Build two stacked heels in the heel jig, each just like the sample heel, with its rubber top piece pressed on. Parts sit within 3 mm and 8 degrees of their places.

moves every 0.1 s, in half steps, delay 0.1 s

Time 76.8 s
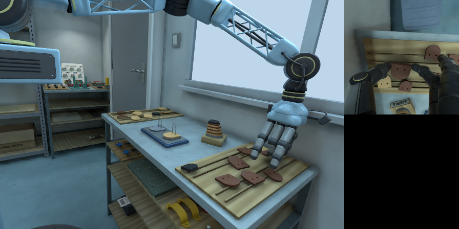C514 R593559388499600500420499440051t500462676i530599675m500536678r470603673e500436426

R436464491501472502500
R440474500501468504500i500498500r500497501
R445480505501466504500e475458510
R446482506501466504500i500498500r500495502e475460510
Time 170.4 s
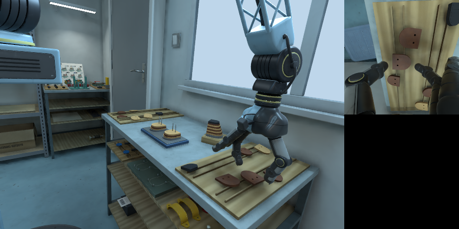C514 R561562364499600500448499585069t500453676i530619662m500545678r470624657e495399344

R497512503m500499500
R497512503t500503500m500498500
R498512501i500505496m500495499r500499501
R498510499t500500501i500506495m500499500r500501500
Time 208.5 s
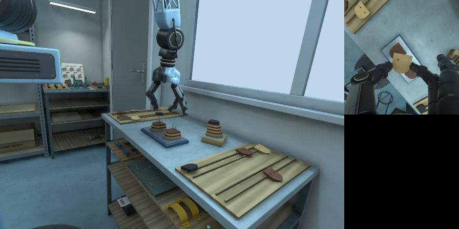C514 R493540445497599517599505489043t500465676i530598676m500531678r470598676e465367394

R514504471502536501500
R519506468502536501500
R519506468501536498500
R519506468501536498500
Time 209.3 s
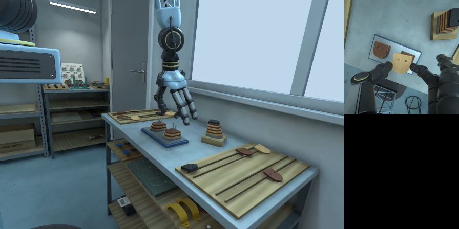C514 R501543431507598519579506438043t500465676i530598676m500531678r470598676e466367390

R505530489501512498500
R502524494501506498500
R499512498
R498504499
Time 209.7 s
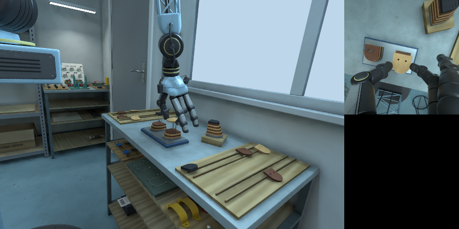C514 R502548428509598518571506430043t500465676i530598676m500531678r470598676e471371390

hold
R500500500
hold
R500502500
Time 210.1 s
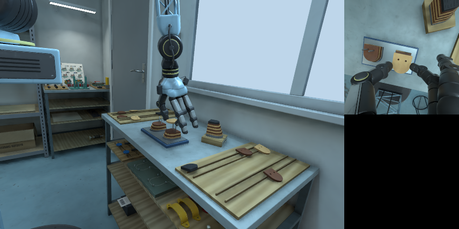C514 R502549428510598518571506430043t500465676i530598676m500531678r470598676e471371391

R499504502
R499506502
R500506500
R500506500
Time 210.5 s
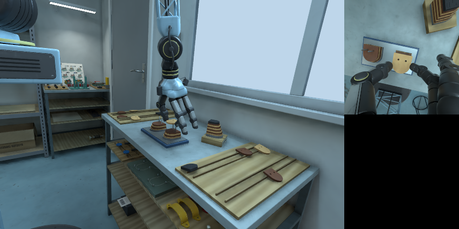C514 R502550429510598518571506430043t500465676i530598676m500531678r470598676e472372391

R499506502
R499506504
R501504502
R502502501
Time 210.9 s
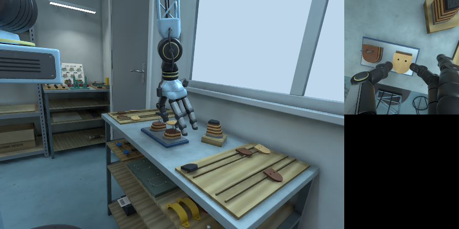C514 R502551429510598518571506430043t500465676i530598676m500531678r470598676e473373391

R500502500
R498504499
R500504500
R500504500
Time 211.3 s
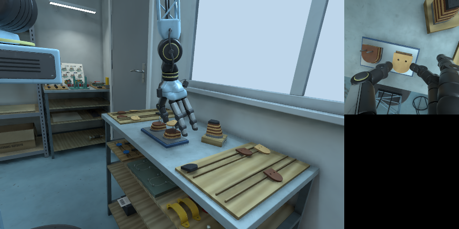C514 R502552429510598518571506430043t500465676i530598676m500531678r470598676e473373392

R500504500
R500500500
hold
hold
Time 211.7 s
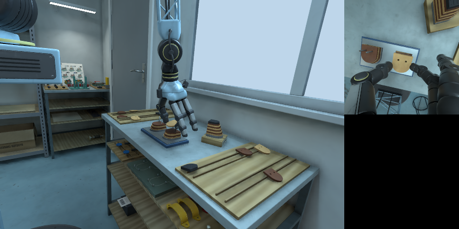C514 R502552429510598518571506430043t500465676i530598676m500531678r470598676e474374392

hold
hold
hold
R502498501496500505500
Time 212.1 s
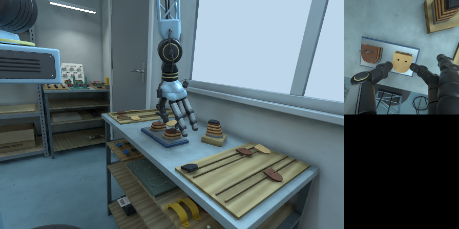C514 R502552429510598518571506430043t500465676i530598676m500531678r470598676e474374392

R501498502493500509500
R499498504493500509500
R499496502494500507500
R501496498493500509500
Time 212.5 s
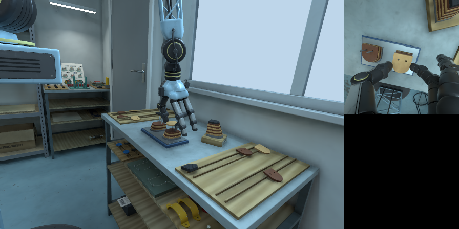C514 R502552429504599514570507429043t500465676i530598676m500531678r470598676e472373396

R500496500492500508500
R501498502492498508500
R501498502494498507500
R500498500495500505500
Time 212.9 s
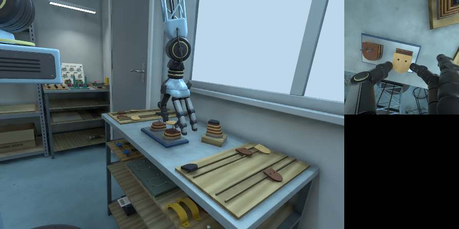C514 R502551429498600509570508429043t500465676i530598676m500531678r470598676e470373402

hold
R500500500
hold
hold
